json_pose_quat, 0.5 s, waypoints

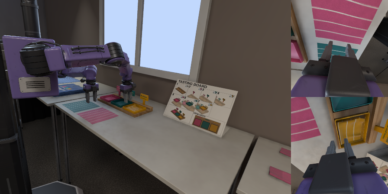R 573 37 106, 14 4 -99, 94 30 14, 30. L 348 172 84, 0 0 -100, -96 -29 0, 44. Base. Camera 87 -959 473, 51 81 -29, 85 -51 8
{"right": {"position": [0.573, 0.037, 0.106], "rotation": [0.042, 0.589, 0.805, 0.058], "gripper": 0.030}, "left": {"position": [0.348, 0.172, 0.084], "rotation": [0.000, -0.803, 0.596, -0.001], "gripper": 0.044}, "base": [0.000, 0.000, 0.000]}

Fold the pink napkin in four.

{"right": {"position": [0.545, 0.034, 0.101], "rotation": [0.035, 0.589, 0.806, 0.045], "gripper": 0.034}, "left": {"position": [0.346, 0.173, 0.076]}}
